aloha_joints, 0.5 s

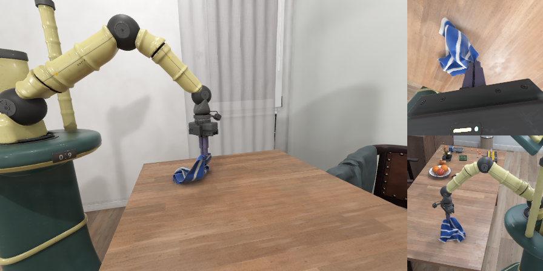R joints -42 53 11 85 -13 44 -32, 436 427 123, 0 0 -100, 100 0 0, 2. Torso joints 680. Camera 847 -144 339, -57 80 -21, 82 57 -5
[-0.732, 0.918, 0.195, 1.484, -0.225, 0.764, -0.555, 0.02, 0.680]

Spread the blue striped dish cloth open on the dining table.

[-0.740, 0.759, 0.222, 1.549, -0.200, 0.861, -0.537, 0.00, 0.680]
